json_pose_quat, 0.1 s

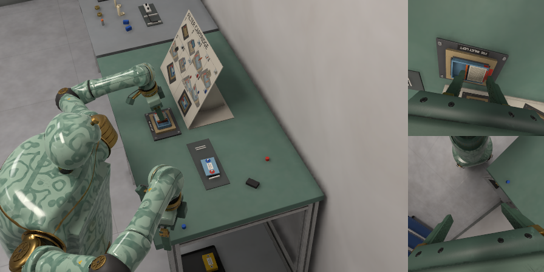R 410 -39 207, 0 0 -100, 0 100 0, 110. L 182 594 49, 18 11 -98, -50 86 1, 49. Base. Camera 739 -895 1461, -18 69 -70, 98 21 -5
{"right": {"position": [0.410, -0.039, 0.207], "rotation": [0.001, 0.000, -1.000, 0.000], "gripper": 0.110}, "left": {"position": [0.182, 0.594, 0.049], "rotation": [0.100, -0.259, 0.960, 0.030], "gripper": 0.049}, "base": [0.000, 0.000, 0.000]}

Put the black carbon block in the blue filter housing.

{"right": {"position": [0.410, -0.040, 0.207]}, "left": {"position": [0.190, 0.590, 0.060], "rotation": [0.097, -0.246, 0.964, 0.030]}}
